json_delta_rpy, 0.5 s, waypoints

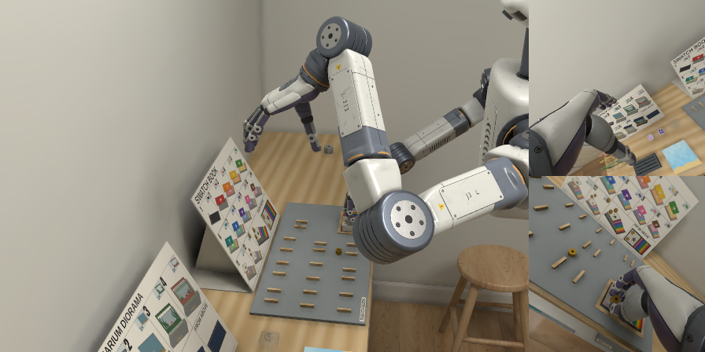R 402 -398 51, 0 1 -100, 100 6 0, 10, tips 14 34 124, 24 58 125, 6 60 125, -10 43 56, -22 42 50. L 518 247 549, 0 0 -100, -100 0 0, 96, tips 15 12 123, 21 -106 124, 4 -106 125, -13 -107 122, -28 -104 102. Base. Camera 329 1364 1015, 18 -89 -42, -98 -19 -2

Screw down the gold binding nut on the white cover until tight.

{"right": {"position": {"x": 1.9, "y": -1.1, "z": -0.5}, "rotation": {"roll": -0.4, "pitch": 0.0, "yaw": -61.1}, "grip": 0.00, "thumb": {"thumb_x": 3.1, "thumb_y": 11.9, "thumb_z": -3.0}, "index": {"index_x": -1.2, "index_y": -2.2, "index_z": -1.5}, "middle": {"middle_x": -0.3, "middle_y": -5.1, "middle_z": -2.0}, "ring": {"ring_x": -0.1, "ring_y": 0.2, "ring_z": -0.1}, "little": {"little_x": 0.9, "little_y": -1.4, "little_z": 1.2}}, "left": {"position": {"x": 0.7, "y": 0.3, "z": -0.4}}, "base": {"forward": -0.1, "left": -0.1, "turn_left": 0.0}}
